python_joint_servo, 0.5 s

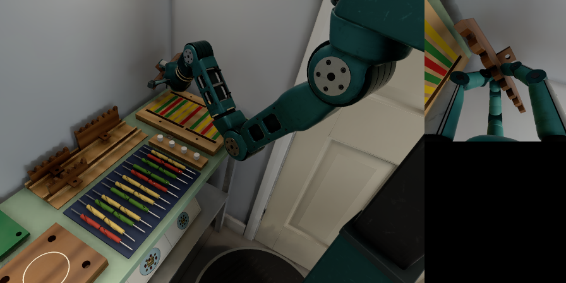R joints -2 25 107 6 -101 31, 658 -8 146, 89 -22 -41, 28 -44 85, 3, tips 0 -6 150, 15 9 153, -6 3 149. Torso joints 594. Base. Camera -108 453 653, 54 -50 -67, -60 -79 10
arm.servo_j([-0.031, 0.431, 1.866, 0.098, -1.768, 0.547])
arm.gripper.move(0.003)
arm.move_thumb(0.000, -0.006, 0.150)
arm.move_index(0.015, 0.009, 0.153)
arm.move_middle(-0.006, 0.003, 0.149)
torso.move(0.594)
base.move(0.000, 0.000, 0.000)

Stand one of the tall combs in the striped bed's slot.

arm.servo_j([0.037, 0.542, 1.747, 0.301, -1.741, 1.214])
arm.gripper.move(0.020)
arm.move_thumb(0.000, 0.014, 0.136)
arm.move_index(-0.018, -0.010, 0.127)
arm.move_middle(0.018, -0.010, 0.129)
